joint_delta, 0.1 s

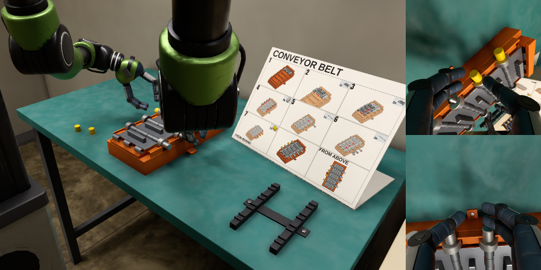R joints -50 13 72 -34 -62 -119, 447 134 909, 0 0 -100, -100 1 0, 24, tips 0 -21 146, 12 20 146, -12 21 147. L joints 45 8 71 71 -89 89, 483 376 932, 27 -46 -85, 67 -54 51, 27, tips 0 23 146, 12 -20 146, -12 -23 147. Torso joints 813. Base. Camera -155 -415 1379, 65 57 -50, 66 -75 0

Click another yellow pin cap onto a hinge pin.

R494508490499495507501t500500500i500501500m500499499 L543406669377456326499t500500500i500499501m500502500 B500500500
